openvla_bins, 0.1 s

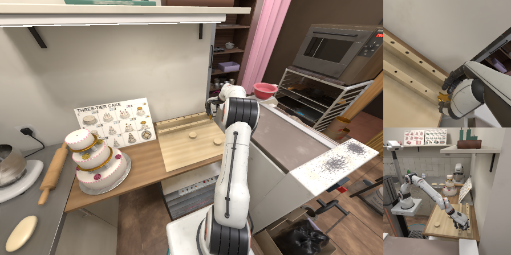R 155 -102 1028, 0 75 66, -35 -62 70, 34, tips 22 37 177, 33 92 178, 9 92 178, -14 57 94, -30 56 84. Base. Camera 1599, 0 -75 -66

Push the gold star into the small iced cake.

128 128 128 128 128 128 47 127 125 130 128 129 129 128 130 129 127 128 130 128 128 130 128 128 128
